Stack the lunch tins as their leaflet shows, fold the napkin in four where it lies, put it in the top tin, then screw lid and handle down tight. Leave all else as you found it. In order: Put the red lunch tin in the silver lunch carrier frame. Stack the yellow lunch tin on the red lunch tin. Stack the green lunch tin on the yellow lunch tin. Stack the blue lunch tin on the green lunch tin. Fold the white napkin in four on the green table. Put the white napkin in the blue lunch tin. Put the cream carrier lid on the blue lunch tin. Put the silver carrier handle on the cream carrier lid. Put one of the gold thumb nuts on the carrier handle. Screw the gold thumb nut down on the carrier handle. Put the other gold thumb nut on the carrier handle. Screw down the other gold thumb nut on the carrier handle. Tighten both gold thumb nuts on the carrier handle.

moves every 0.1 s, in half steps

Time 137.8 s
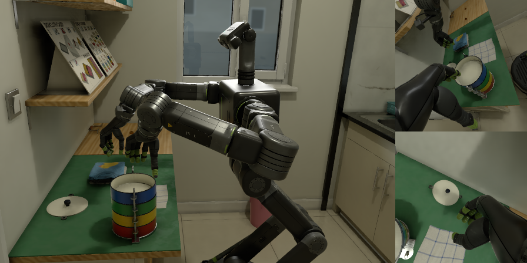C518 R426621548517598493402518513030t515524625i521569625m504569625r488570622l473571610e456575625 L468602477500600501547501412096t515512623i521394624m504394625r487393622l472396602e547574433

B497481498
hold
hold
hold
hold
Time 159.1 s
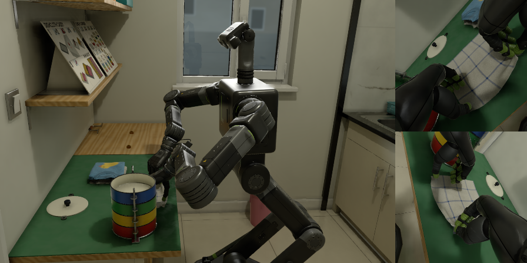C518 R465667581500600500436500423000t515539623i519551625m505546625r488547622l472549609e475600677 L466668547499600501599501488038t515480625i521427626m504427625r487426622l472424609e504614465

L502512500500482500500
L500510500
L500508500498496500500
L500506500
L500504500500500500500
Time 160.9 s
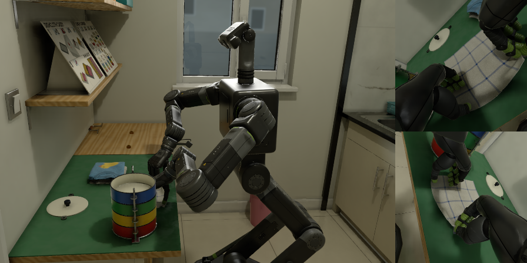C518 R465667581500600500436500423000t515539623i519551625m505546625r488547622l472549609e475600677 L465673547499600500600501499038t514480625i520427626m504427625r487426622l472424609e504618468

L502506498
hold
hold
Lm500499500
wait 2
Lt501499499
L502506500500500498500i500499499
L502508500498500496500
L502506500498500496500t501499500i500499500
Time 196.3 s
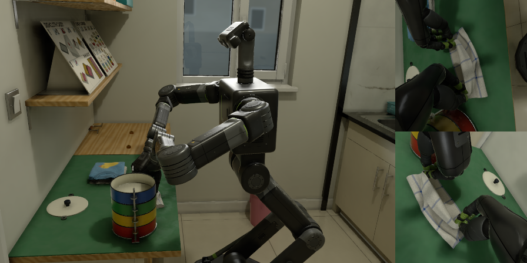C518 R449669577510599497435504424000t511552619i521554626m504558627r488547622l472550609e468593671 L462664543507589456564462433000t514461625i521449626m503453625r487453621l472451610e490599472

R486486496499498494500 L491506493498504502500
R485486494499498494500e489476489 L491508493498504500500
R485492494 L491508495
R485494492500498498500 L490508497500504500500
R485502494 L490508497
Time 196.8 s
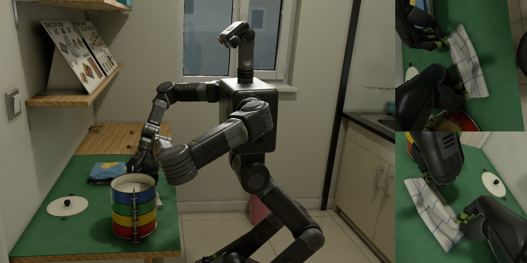C518 R445667576514599497436507423000t511552619i521554626m504558627r488547622l472550609e466588668 L459666542506589455561461431000t514461625i521449626m503453625r487453621l472451610e490599472

R483502492 L491508495498504500500
R485504494 L491508493
R487504494 L493506495
R490502499 L495504495500502498500
R494500499 L496502498
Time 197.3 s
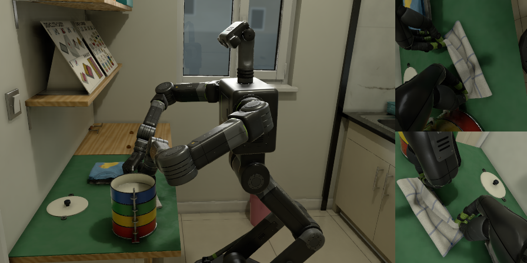C518 R442668574514599497437507423000t512552619i521554626m504558627r488547622l472550609e465588666 L457668540505589454560460431000t514461625i521449626m503453625r487453621l472451610e490600472

hold
hold
hold
hold
hold
hold
R502498498
hold
hold
hold
hold
hold
hold
hold
hold
hold
hold
hold
hold
R502498500
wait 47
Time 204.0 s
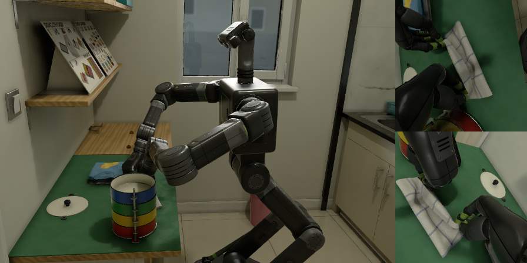C518 R441669574514599497436506423000t512552619i521554626m504558627r488547622l472550609e465588665 L456669540506589454559460430000t514461625i521449626m503453625r487453621l472451610e490600472

R504494500 L504496500
R508488503 L506490501
R509480505500502500500 L510484503
R511476507 L511478505
R513472508 L513474508500502500500
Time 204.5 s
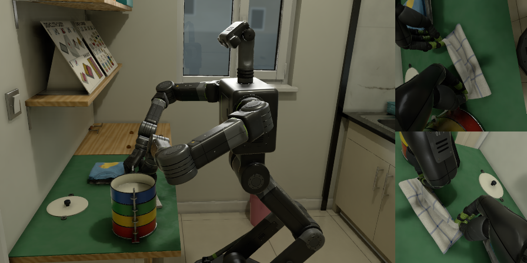C518 R443665575514599497436506424000t512552619i521554626m504558627r488547622l472550609e466587667 L458665541505589454559460430000t514461625i521449626m503453625r487453621l472451610e490599472

R515470508500502500500 L513472510
R515468508 L513472510500502500500
R515468508500504498500 L511470507500502500500
R513468506e503478510 L507468505500504500500
R513466506500504500500 L504468502498504500500
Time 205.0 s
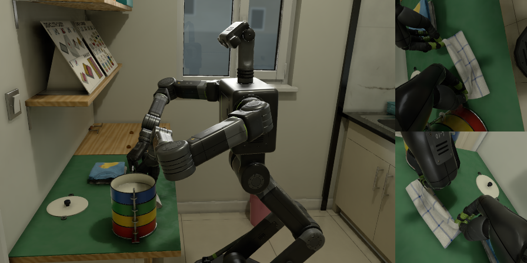C518 R446658577515599496434507425000t511552619i521554626m504558627r488547622l472550609e467583671 L460659543504589454558460429000t514461625i521449626m503453625r487453621l472451610e489596472

R509466507500504500500 L502468502500504500500
R505466507500506500500 L502468504500506500500e494476499
R505468505500506500500 L500468502500506500500
R507470507500506500500 L500468502500506500500
R509468507500506500500 L500468502500506500500
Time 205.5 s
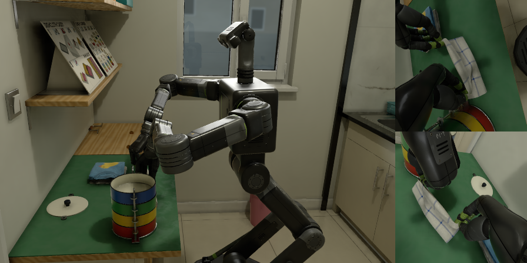C518 R448649579514599495430507429000t511552619i521554626m504558627r488547622l472550609e468579674 L460650544502589454554460426000t514461625i521449626m503453625r487453621l472451610e488591472

R509466507500508500500 L502466504500506500500
R511466507500508500500 L502466504500506500500
R511466509500508500500 L499468506500508500500
R511466507500508500500 L499470508500508500500
R509466507502508500500e505478509 L499470508500508500500
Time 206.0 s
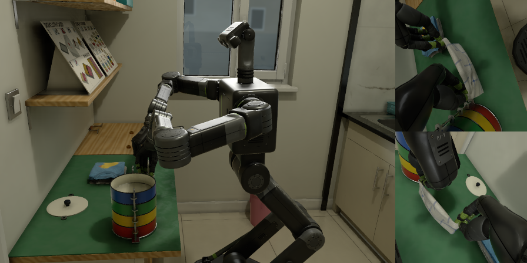C518 R450641581514599494425506434000t511552619i521554626m504558627r488547622l472550609e470576677 L459643545499589454549460423000t514461625i521449626m503453625r487453621l472451610e486587472

R511468509502508500500 L501470508500508500500
R515472512500508500500 L503470506500508500500
R518476514500508500500 L507470507500508500500
R520474515500508500500 L509468507500510500500
R521474513500510500500 L511470509500510500500
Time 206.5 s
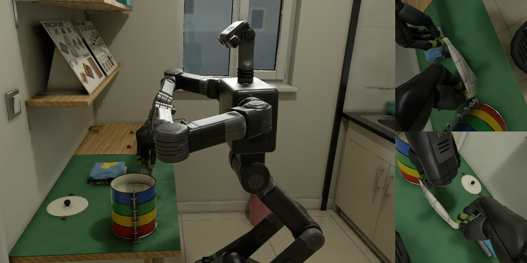C518 R454634584513599493421507440000t511552619i521554626m504558627r488547622l472550609e473572680 L460635547495589454543460419000t514461625i521449626m503453625r487453621l472451610e485583473

R521474511500510500500 L513472510500510500500
R521476509500508500500 L513476508500510500500
R521480507500506500500 L511480505500508500500
R517486506 L511484505500506500500
R512490503500504500500 L509486505
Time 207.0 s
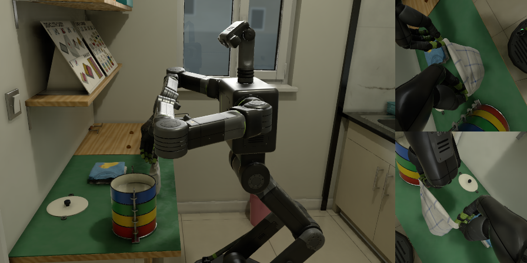C518 R458630586513599492417506444000t511552619i521554626m504558627r488547622l472550609e475570682 L463630549492589454537460416000t514461625i521449626m503453625r487453621l472451610e485580474

R506494503
hold
hold
hold
hold
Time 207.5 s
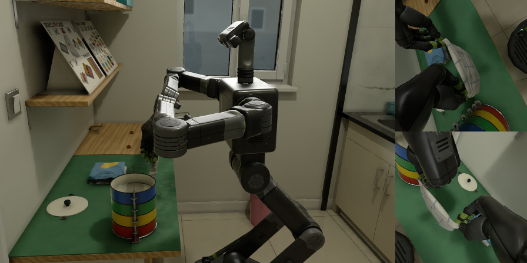C518 R459629587513599492417506445000t511552619i521554626m504558627r488547622l472550609e475570683 L463630550492589454537460416000t514461625i521449626m503453625r487453621l472451610e484580474

hold
hold
hold
hold
hold
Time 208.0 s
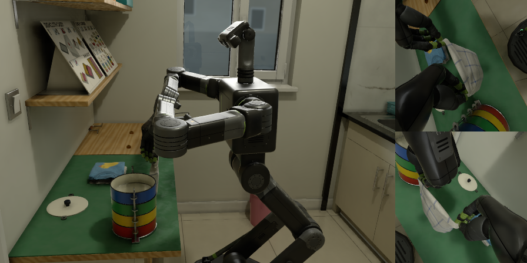C518 R459629587513599492417506445000t511552619i521554626m504558627r488547622l472550609e475570683 L463630550492589454537460416000t514461625i521449626m503453625r487453621l472451610e484580474

hold
hold
hold
hold
hold
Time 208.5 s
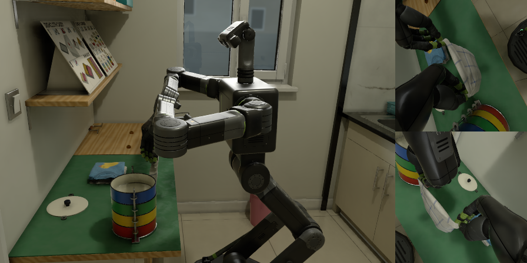C518 R459629587513599492417506445000t511552619i521554626m504558627r488547622l472550609e475570683 L463630550492589454537460416000t514461625i521449626m503453625r487453621l472451610e484580474

hold
hold
hold
hold
hold
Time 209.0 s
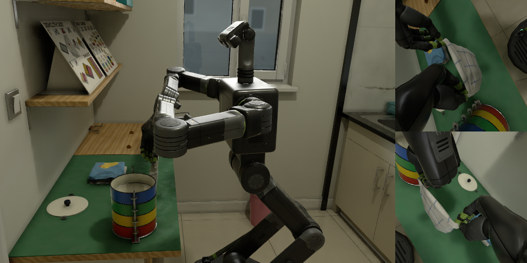C518 R459629587513599492417506445000t511552619i521554626m504558627r488547622l472550609e475570683 L463630550492589454537460416000t514461625i521449626m503453625r487453621l472451610e484580474

hold
hold
hold
hold
hold
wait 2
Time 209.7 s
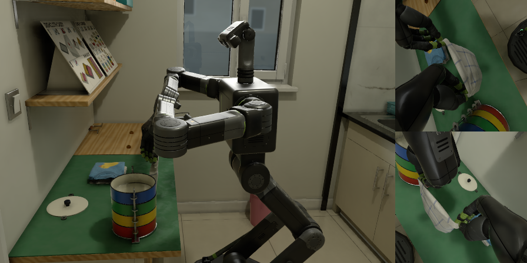C518 R459629587513599492417506445000t511552619i521554626m504558627r488547622l472550609e475570683 L463630550492589454537460416000t514461625i521449626m503453625r487453621l472451610e484580474

hold
hold
hold
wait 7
R500502498 L500500500
R498506498 L498504498
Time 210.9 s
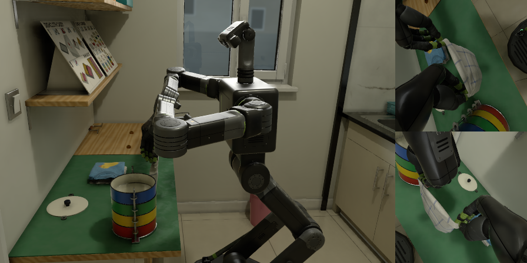C518 R459629587513599492417506445000t511552619i521554626m504558627r488547622l472550609e475570683 L463630550492589454537460416000t514461625i521449626m503453625r487453621l472451610e484580474

R494512497502500500500 L496510498
R490514497 L494514497
R489516495e493502493 L491518495500502500500
R489518495 L489518495
R488516497 L487518494
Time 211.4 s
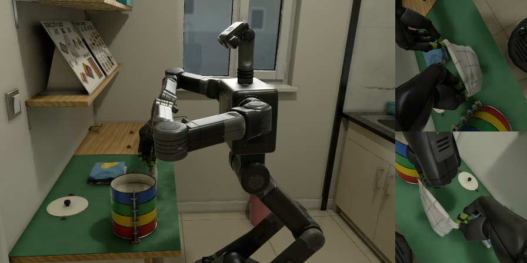C518 R456633586513599493417507445000t511552619i521554626m504558627r488547622l472550609e474571681 L461633549492589454536460416000t514461625i521449626m503453625r487453621l472451610e485583474

R486514496 L485516494
R484514496 L483516494e500502500
R480512496 L482514496
R478510495 L480512496
R478508497 L478512495
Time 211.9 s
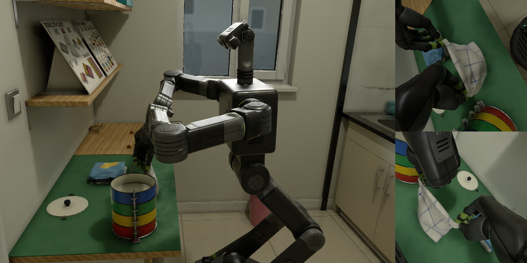C518 R451638585513599493417507445000t511552619i521554626m504558627r488547622l472550609e472574679 L455638548492589454536460416000t514461625i521449626m503453625r487453621l472451610e485584474

R480510498 L478512495
R478512497 L480512498
R480512498 L482514498
R482512498 L482514498
R484512496 L482514498
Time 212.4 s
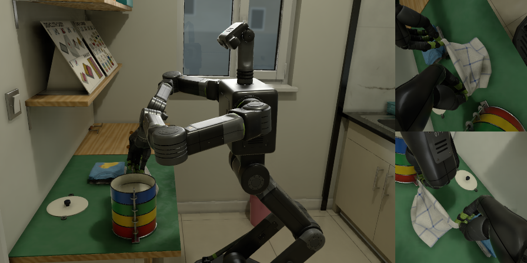C518 R445641585513599493417507445000t512552619i521554626m504558627r488547622l472550609e471575678 L450642547492589454536460416000t514461625i521449626m503453625r487453621l472451610e484586475

R482514496e493500489 L482514498
R482514498 L482516498
R482514498 L484516498
R486516498 L484516496
R488516499 L484516496
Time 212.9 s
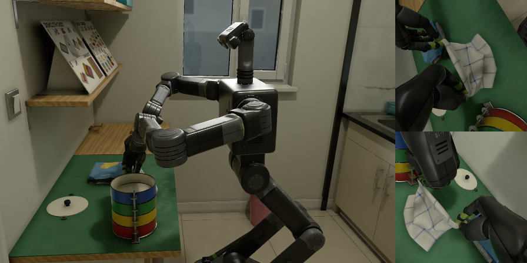C518 R440645584513599493417507445000t511552619i521554626m504558627r488547622l472550609e470577676 L445647547492589454536460416000t514461625i521449626m503453625r487453621l472451610e484588476

R486516496 L484516496
R486518496 L486516496
R486518498 L484516496
R486518498 L484518496
R486516498 L486516498
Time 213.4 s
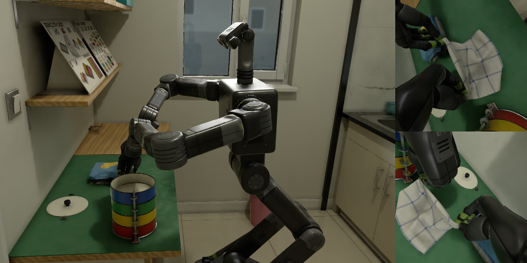C518 R436650583513599493417507445000t511552619i521554626m504558627r488547622l472550609e469579674 L440651546492589454536460416000t514461625i521449626m503453625r487453621l472451610e483591477

R490514499 L490514499
R492510499 L492510499
R496504498 L494506497
R498500498
hold
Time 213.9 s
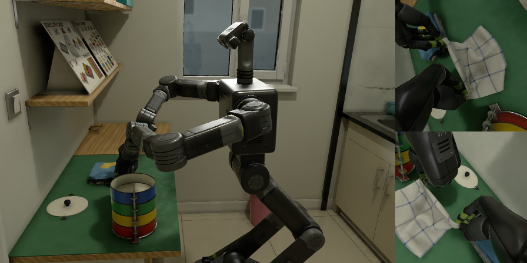C518 R434653583513599493417507445000t511552619i521554626m504558627r488547622l472550609e468581673 L438654546492589454536460416000t514461625i521449626m503453625r487453621l472451610e483592478

hold
hold
hold
hold
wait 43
R500496498 L500496500
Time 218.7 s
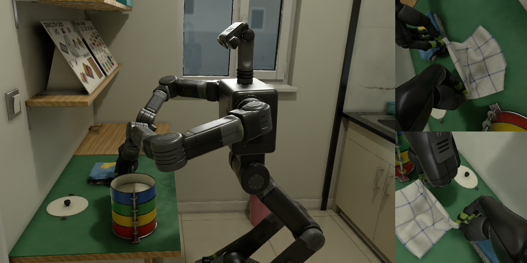C518 R434653583513599493417507445000t512552619i521554626m504558627r488547622l472550609e468581673 L438654546492589454536460416000t514461625i521449626m503453625r487453621l472451610e483592478

R496492498 L498492500
R492488497 L494486497
R490484497500498500500 L490482497
R487482494 L488480497
R483482494 L486482498
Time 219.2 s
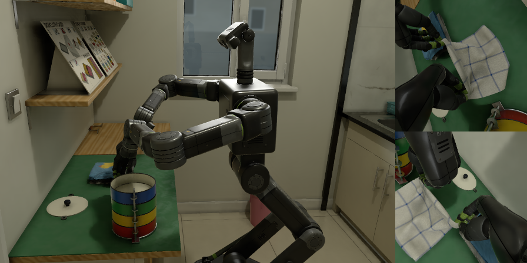C518 R432651583513599493417507445000t512552619i521554626m504558627r488547622l472550609e467579672 L436652545492589454536460416000t514461625i521449626m503453625r487453621l472451610e483591479

R480484496 L482484498
R478486497500500502500 L480488496
R478488499 L480490496
R482490500e495490491 L482492496
R486492498 L488492499e495490507
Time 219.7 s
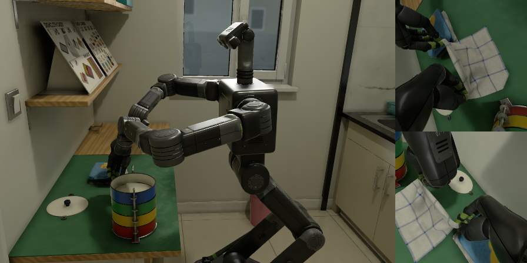C518 R426648582512599493417506444000t512552619i521554626m504558627r488547622l472550609e466577671 L431649545492589454536460416000t514461625i521449626m503453625r487453621l472451610e482589480

R492494499 L492494499
hold
hold
L502498498
R500498498
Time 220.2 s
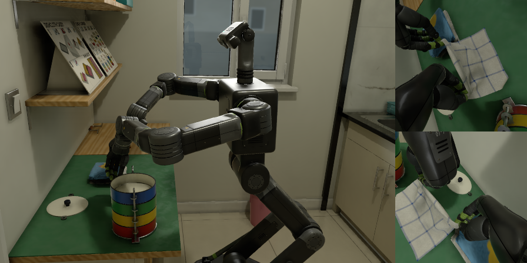C518 R424647582512599493417506444000t511552619i521554626m504558627r488547622l472550609e466577670 L429648545492589454536460416000t514461625i521449626m503453625r487453621l472451610e481588481

hold
hold
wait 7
R502496500 L502494500
R500494498 L500492500
R498488496 L498486500
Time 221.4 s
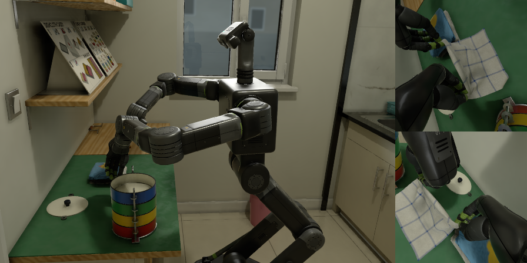C518 R424647582512599493417506445000t511552619i521554626m504558627r488547622l472550609e466576670 L429647545492589454536460416000t514461625i521449626m503453625r487453621l472451610e481588481

R495484495 L496482498
R491490495500502498500 L490488497500498500500
R487502494 L487498494
R485512494 L485510494
R486516496 L487516494
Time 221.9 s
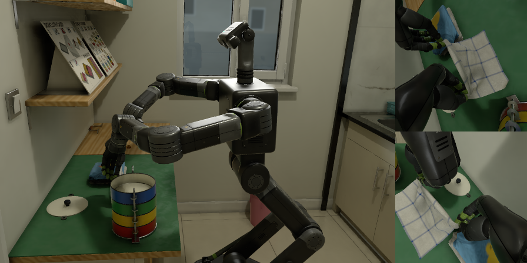C518 R421647580513599493417507445000t511552619i521554626m504558627r488547622l472550609e465577668 L426647543492589454537460416000t514461625i521449626m503453625r487453621l472451610e481588482

R490518497 L490520497
R492520497 L492520499
R492520499 L494520499
R494522499 L494522497
R498522498 L494522497
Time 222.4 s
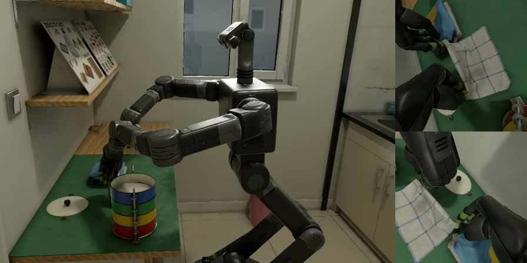C518 R418653580513599493417507445000t511552619i521554626m504558627r488547622l472550609e464580666 L423653543492589454537460416000t514461625i521449626m503453625r487453621l472451610e480591483

R498522496 L496522500
R500520498 L502520502
R502522500 L504522502
R504520500 L506520501
R506516501 L506518501
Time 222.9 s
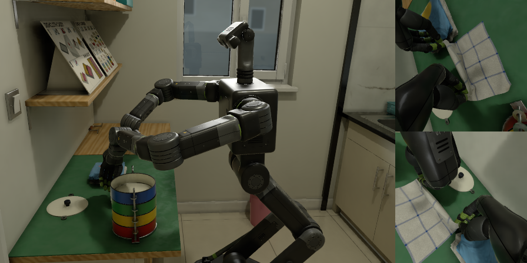C518 R418659580513599493417507445000t512552619i521554626m504558627r488547622l472550609e464583664 L423659543492589454537460416000t514461625i521449626m503453625r487453621l472451610e480594484

R506512501 L506512499
R506506501 L504508498
R502502500
hold
hold
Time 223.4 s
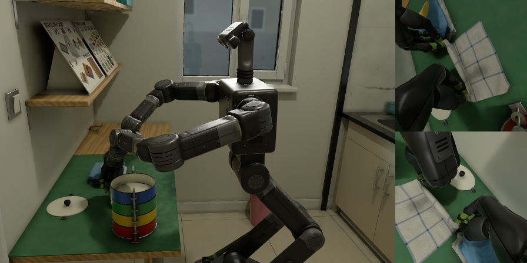C518 R419661580513599493417507445000t512552619i521554626m504558627r488547622l472550609e464585665 L424661543492589454537460416000t514461625i521449626m503453625r487453621l472451610e481595484

hold
hold
hold
L502496500
hold
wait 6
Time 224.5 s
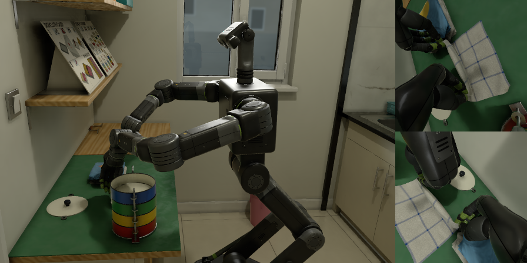C518 R419661580513599493417507445000t511552619i521554626m504558627r488547622l472550609e464585665 L424660543492589454537460416000t514461625i521449626m503453625r487453621l472451610e481595484

hold
hold
hold
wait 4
R506498501 L504498498
R508500501 L506500499500502500500
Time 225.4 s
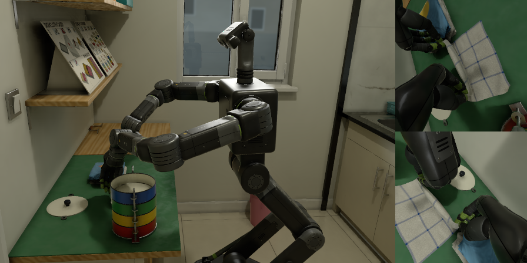C518 R419661580513599493417507445000t512552619i521554626m504558627r488547622l472550609e464585665 L424660543492589454537460416000t514461625i521449626m503453625r487453621l472451610e481595484

R512500501 L510502499
R516500502500502502500 L514502500500504500500
R520500500500504502500e502498504 L516504500500504500500
R520502498500504500500 L518504500500504500500
R520502500 L518506500500504498500
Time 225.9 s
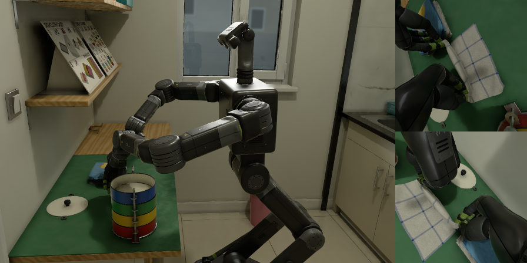C518 R422661580512599493416506447000t512552619i521554626m504558627r488547622l472550609e465585666 L427662544491589454535460415000t514461625i521449626m503453625r487453621l472451610e482596483

R522504503500504500500 L516506500
R522506505 L516506502500504500500e502498496
R522508505500504500500 L516508502
R520508502 L516508500500504500500
R520508502500502500500 L516510500
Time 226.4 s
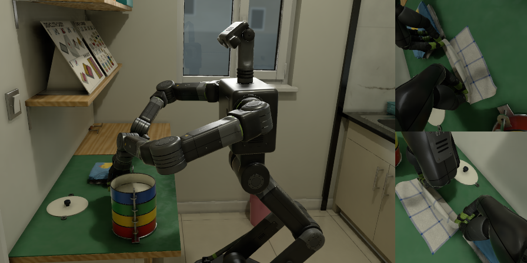C518 R428663581512599492414506449000t512552619i521554626m504558627r488547622l472550609e466587668 L431664544490589455531460414000t514460625i521449626m503453625r487453621l472451610e483596481

R520508502502502500500 L512508499500502500500
R520510500502504500500 L512508499500502500500
R518510500 L514510500
R518510500500502500500 L514510500500502500500
R516510502500502500500 L512510499500502500500
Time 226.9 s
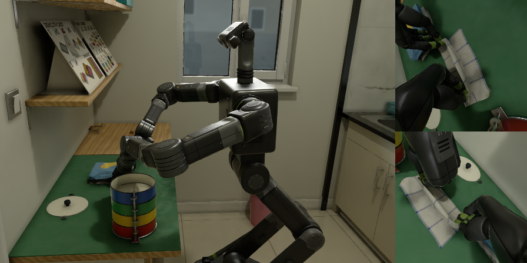C518 R432666582512599493413507451000t512552619i521554626m504558627r488547622l472550609e467589669 L433667544489589455530460414000t514460625i521449626m503453625r487453621l472451610e484598480

R514510502 L510508499500502500500
R510506499 L508506501500502500500
R506504499500502500500 L506504501
R504502498
hold
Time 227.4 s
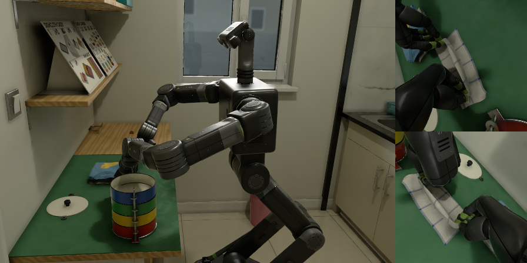C518 R434668582512599492412507453000t512552619i521554626m504558627r488547622l472550609e467591669 L435669544489589455529460413000t514460625i521449626m503453625r487453621l472451610e484599480

hold
hold
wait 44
R500498498 L500498500
R498498498 L498498500
R497500496 L496500500
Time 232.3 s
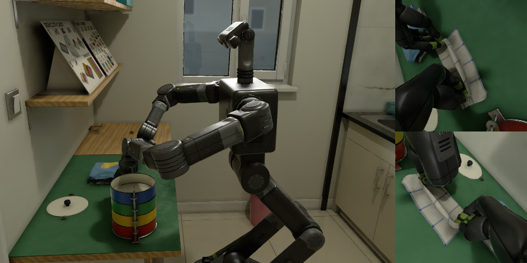C518 R433669582512599493412507452000t512552619i521554626m504558627r488547622l472550609e467591669 L435669544489589455529460413000t514460625i521449626m503453625r487453621l472451610e484599480

R494502497 L496502498500500502500
R494504499 L496502498
R494504499498500502500 L496502498
R496502498 L496502500
R496500498
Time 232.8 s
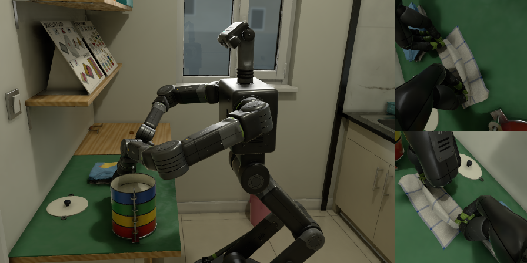C518 R432670581511599492412506452000t512552619i521554626m504558627r488547622l472550609e467592668 L433670544488588455529460413000t514460625i521449626m503453625r487453621l472451610e484599481

R498500498
Rt507516492i498481492
Rt506509496i499486494m500490495 L502500498
Rt505502500i498491496m500492496
Rt504504499i496493497m500491496
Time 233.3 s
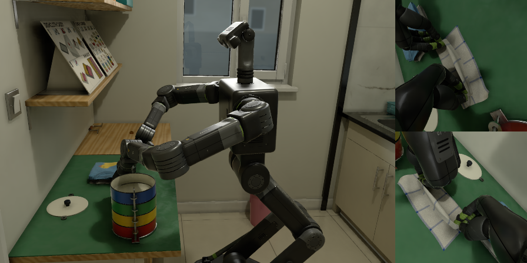C518 R431670581511599492412506452000t511553619i522551625m503558627r488547622l472550609e467592668 L433670544488588455529460413000t514460625i521449626m503453625r487453621l472451610e484600481

Rt505502500m501492496
hold
Rt506501500i499493497r500501500 Lt504471487i498518492m501505497r500499501l500499500
Rt505492503i500501499m501498497r499508501l498506501 Lt503484493i499507497m501496499r499492501l498493501
Rt505477505i500513500m501508498r499520502l498517501 Lt501505499i500488501m500488500r499479502l498481501
Rt505470505i499516500m501513498r500521500l499526500 Lt501517500i500486499m500477501r499479500l499480500
Rt505469505i499520501m500513499r501514499l501518499 Lt501521501i500480500m500480501r501487499l501486499
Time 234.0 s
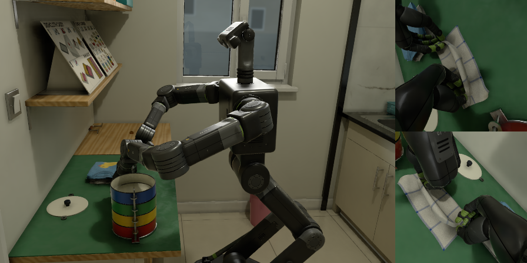C518 R431670581511599492412506452014t514535623i521562625m504565625r487564623l471565610e467592668 L433670544488588455529460413009t515464624i521441626m504441625r486435623l470435611e484600481

Rt501485501i500511500m500507500r501508499l502510499 Lt500515500i500487499r501492499l501493499
Rt500496500i500505500 Lt500505500l502495499
Rl501500500
Li500497500
Ri500499500l500499500
Li500497501
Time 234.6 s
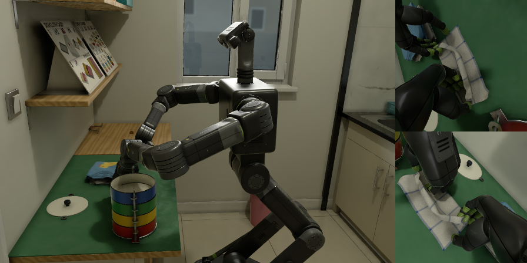C518 R431670581511599492412506452036t515521624i521572625m504572625r488572622l473574609e467592668 L433670544488588455529460413035t515479625i521429625m504428625r487427622l473426609e484600481

hold
R502496500 L500496500
R502492498 L502494500
R500488498 L502488500
R502480498 L500482500i500498500
R504474500e496480502 L500476500i500501500
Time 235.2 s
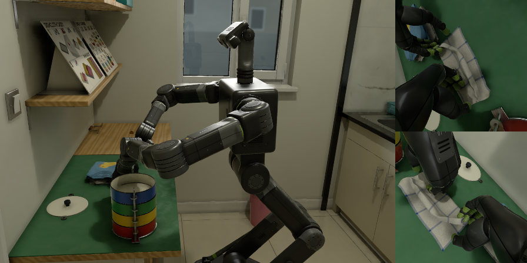C518 R431667581511599491412506452036t515521624i521571625m504572625r488572622l473574609e467591668 L433668544488588455529460413036t515478625i521426626m504428625r487427622l473426609e484599481

R506466501 L502468500
R504462498 L504462500i500502500
R504458498 L502458500e499474494
R502466500 L504464500
R502478502
